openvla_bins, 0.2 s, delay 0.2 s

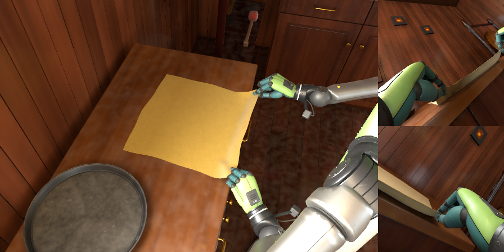R 254 -123 1244, -72 20 66, -60 -66 -46, 0, tips 15 41 125, 17 50 125, 6 44 69, -10 40 61, -21 39 55. L 139 143 1029, -42 -34 84, 21 87 45, 0, tips 15 -39 126, 17 -52 126, 7 -45 63, -10 -43 56, -22 -42 51. Camera 927, 0 -63 -78

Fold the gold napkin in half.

107 108 115 125 137 121 0 128 128 128 128 128 128 128 128 127 128 128 127 128 129 127 107 107 116 126 130 125 0 128 128 128 128 128 128 128 128 128 128 128 128 128 128 128
